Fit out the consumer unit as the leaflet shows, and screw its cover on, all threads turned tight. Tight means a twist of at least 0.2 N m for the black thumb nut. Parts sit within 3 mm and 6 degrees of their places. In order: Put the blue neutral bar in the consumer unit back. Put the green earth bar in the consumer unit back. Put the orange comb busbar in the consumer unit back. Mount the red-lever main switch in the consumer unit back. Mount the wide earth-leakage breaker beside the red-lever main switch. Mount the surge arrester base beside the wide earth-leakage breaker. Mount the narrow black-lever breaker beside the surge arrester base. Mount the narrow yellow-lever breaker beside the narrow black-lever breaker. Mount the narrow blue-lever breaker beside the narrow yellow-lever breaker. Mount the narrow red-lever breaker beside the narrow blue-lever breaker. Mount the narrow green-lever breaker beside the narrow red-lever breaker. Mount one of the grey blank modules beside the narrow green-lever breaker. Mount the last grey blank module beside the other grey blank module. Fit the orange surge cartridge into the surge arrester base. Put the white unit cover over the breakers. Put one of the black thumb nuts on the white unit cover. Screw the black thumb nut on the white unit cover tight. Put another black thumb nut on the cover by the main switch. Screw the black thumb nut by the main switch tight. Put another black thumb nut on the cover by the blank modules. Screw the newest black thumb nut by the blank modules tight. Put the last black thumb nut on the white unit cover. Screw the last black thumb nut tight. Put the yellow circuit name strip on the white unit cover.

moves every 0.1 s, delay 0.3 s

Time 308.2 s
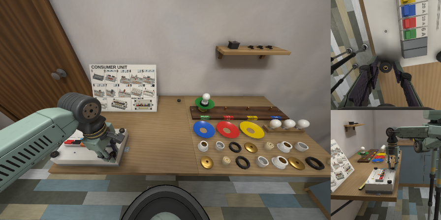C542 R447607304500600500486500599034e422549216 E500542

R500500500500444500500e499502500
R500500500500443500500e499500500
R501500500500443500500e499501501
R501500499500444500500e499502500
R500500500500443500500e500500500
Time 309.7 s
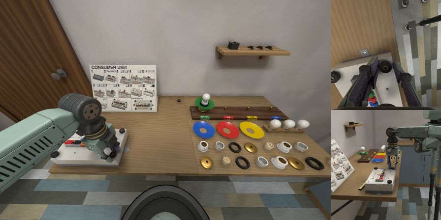C542 R447608303500600500508500400034e422548216 E500542

R500500500500446500500e503494499
R500500500500467500500
R500500499500487500500
hold
R500500500500500500466
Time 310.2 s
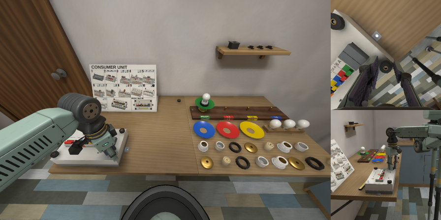C542 R447608303500600500577500437034e423546216 E500542

hold
hold
hold
hold
hold
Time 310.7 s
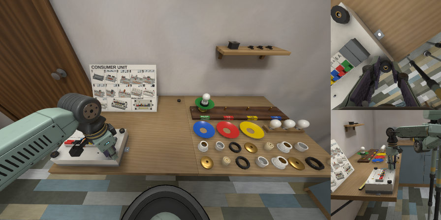C542 R447608303500600500578500437024e423546216 E500542

R500500500500504500500
R500500500500523500500
R500500500500544500500
R500500500500554500500e487529506
R500500500500556500500
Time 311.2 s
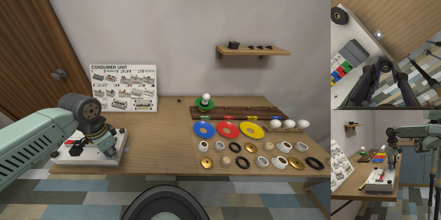C542 R447608303500600500562500421024e422547216 E500542

R500500500500557500500
R500500500500556500500e495516505
R500500500500555500500e498508503
R500500500500556500500e500501501
R500500501500556500500e500501501
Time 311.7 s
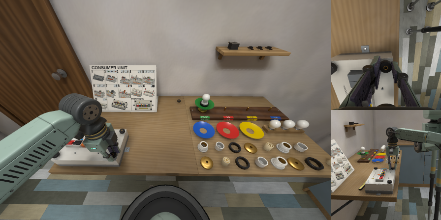C542 R447608303500600500465500406024e417561219 E500542

R501500501500557500500e500498501
R501500500500556500500e500500501
R501500500500557500500e502495499
R501500500500556500500e500501501
R500500500500557500500e501498500
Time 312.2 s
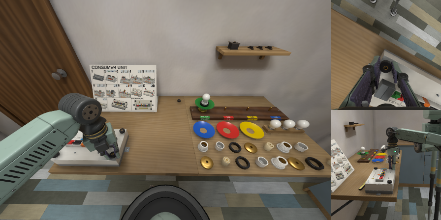C542 R447608303500600500404500472024e417562219 E500542

R500500500500556500500e499502501
R501500500500556500500e501498500
R500500500500556500500e500503501
R500499500500557500500e501499499
R500499500500556500500e499503501
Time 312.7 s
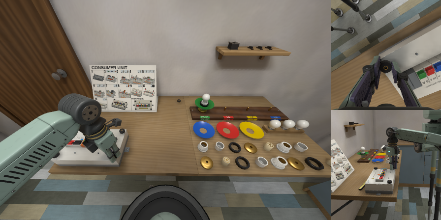C542 R447608303500600500426500567024e417561219 E500542

R500500500500556500500e500497500
R500500500500555500500e499502501
R500500500500556500500e501498499
R500500500500556500500e500504500
R500500500500556500500e501499499
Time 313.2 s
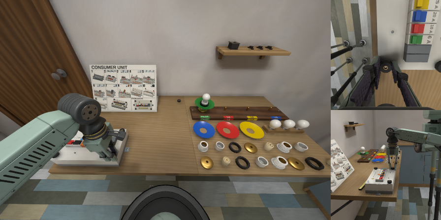C542 R447608304500600500530500596024e417562219 E500542

R500500500500556500500e499503500
R500500499500557500500e500498499
R500500500500556500500e498503501
R500500500500553500500
R500500500500533500500
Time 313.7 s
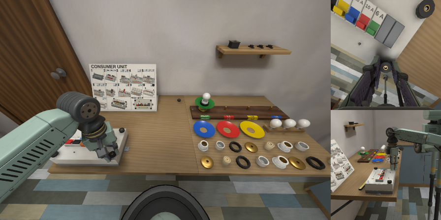C542 R447607303501600500594500534024e417561219 E500542

hold
R500500500500502500500
hold
R500500500500500500515
R500500500500500500510
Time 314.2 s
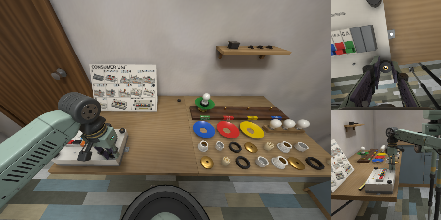C542 R447608303500600500599500484024e416566221 E500542

hold
hold
R500500500500496500500
R500500500500477500500
R500500500500457500500e506479492
R500500500500446500500
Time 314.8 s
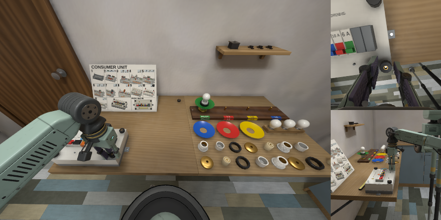C542 R447608303500600500599500485034e416565221 E500542

R500499500500444500500
R500499500501444500500e511473492
R500499500501443500500
R500500499500444500500e508483495
R500500500500445500500e504492498
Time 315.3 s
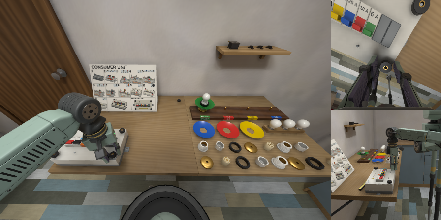C542 R447608303500600500572500570034e420553217 E500542

R499500500501443500500e499501499
R500499500501444500500e499501499
R500500500500445500500e499501500
R500501500500444500500e499503501
R500500501500443500500e500500500
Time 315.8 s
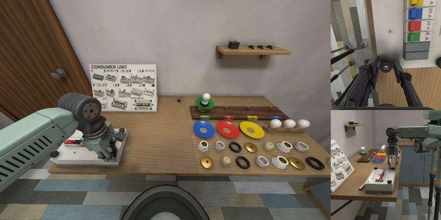C542 R446608303500600501487499599034e422549216 E500542

R500500500500444500500e499503501
R500500500500444500500e501496500
R500500500500444500500e500499500
R500500500500443500500e501498500
R499500500500444500500e500501500
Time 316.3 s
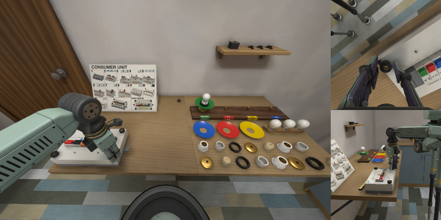C542 R447607303499600500409499541034e422548216 E500542

R499499500500444500500e499502500
R500500500500443500500e500500500
R500500500500444500500e498503501
R500500500500443500500e501497500
R500500500500444500500e500499500
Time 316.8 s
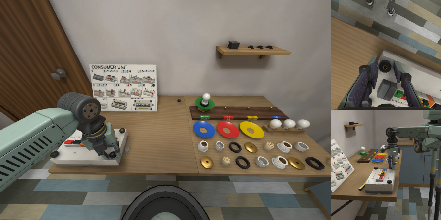C542 R446607303500600500418500443034e422548217 E500542

R500500500500444500500e501498500
R500500500500443500500e500501500
R500500500500444500500e502496499
R501500500500444500500e501498500
R501500500500448500500e501499500
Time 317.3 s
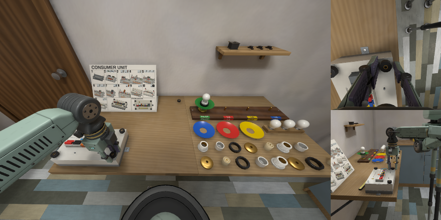C542 R446608303500600500507500400034e422548216 E500542

R500500500500467500500e500501500
R500500500500486500500
hold
R500500500500500500466
R500500500
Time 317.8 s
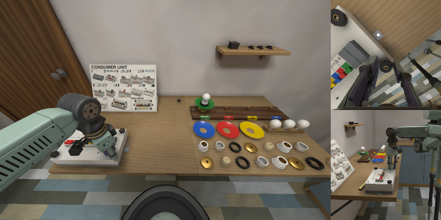C542 R447608303500600500578500437034e423547216 E500542

hold
hold
hold
hold
R500500500500504500500
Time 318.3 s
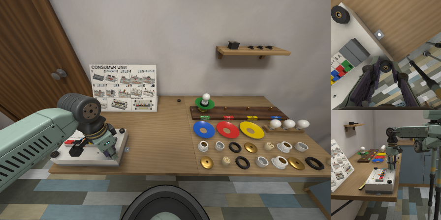C542 R447608303500600500578500437024e423547216 E500542

R500500500500523500500
R500500500500544500500
R500500500500554500500e488528507
R500500500500556500500
R500500500500557500500
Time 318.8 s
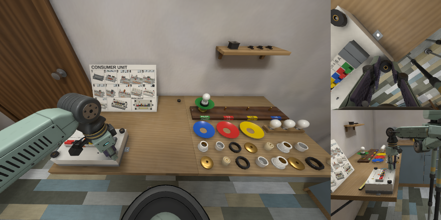C542 R447608303500600500553500415024e421552217 E500542

R500500500500555500500e497510503
R500500500500556500500e500502501
R500500500500555500500e501497499
R500500500500556500500e500501501
R500500500500556500500e500498500
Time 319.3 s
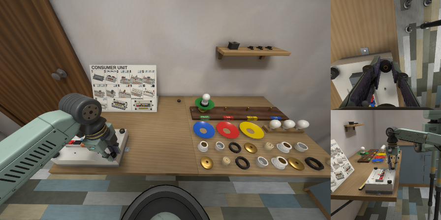C542 R447608303500600500455500410024e417561219 E500542

R500500501500556500500e500501501
R500500501500556500500e500499500
R500500501500557500500e499503501
R500500501500557500500e500499500
R500500501500557500500e500502501
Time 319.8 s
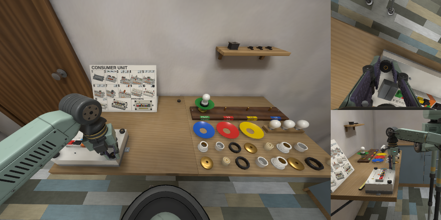C542 R446608303500600500402500481024e417561219 E500542

R500499501500555500500e500500500
R500499501500557500500e499502500
R500500501500557500500e500499499
R500499501500556500500e499502500
R500499501500556500500e500499499
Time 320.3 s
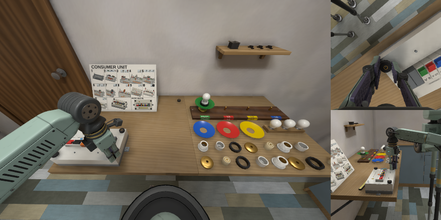C542 R447608303500600500434500575024e417561219 E500542

R500499500500557500500e499502500
R500499500500556500500e500499500
R500499500500556500500e499502501
R500500500500556500500e500499500
R500500500500556500500e502495499
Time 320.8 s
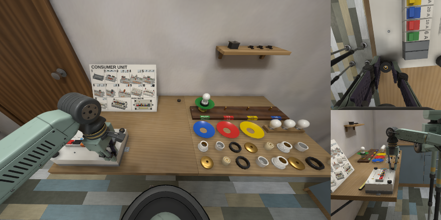C542 R447608303500600500540500592024e417562219 E500542

R500500500500557500500e501497500
R500500500500556500500
R500500500500552500500
R500500500500534500500
R500500500500513500500
